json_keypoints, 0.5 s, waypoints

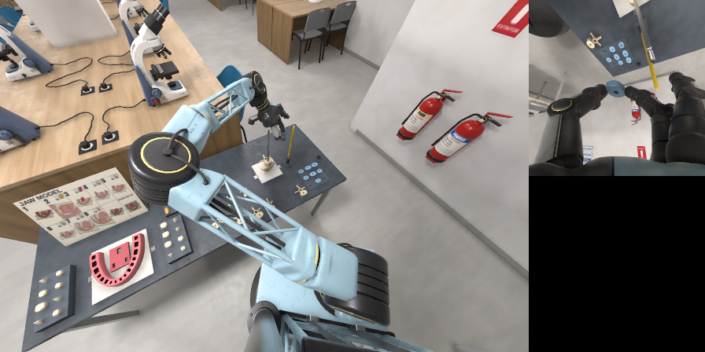R 654 231 392, 10 -50 -86, 99 15 3, 28, tips 0 -28 176, 30 95 176, 0 23 178, -30 104 173. Camera 9 215 997, 54 9 -84, 16 -99 0
{"arm": {"points": [642.4, 291.8, 495.0, 630.9, 227.8, 391.4, 677.9, 234.8, 392.8], "thumb": [0.0, -27.7, 175.5], "index": [30.3, 94.9, 176.4], "middle": [0.0, 23.1, 177.6], "ring": [-30.3, 104.1, 172.8]}}

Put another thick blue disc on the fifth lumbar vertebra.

{"arm": {"points": [668.9, 367.6, 507.4, 664.6, 304.7, 404.0, 697.0, 309.6, 404.9], "thumb": [0.0, -14.6, 171.7], "index": [30.3, 94.6, 176.6], "middle": [0.0, 4.1, 170.1], "ring": [-30.3, 108.5, 169.6]}}
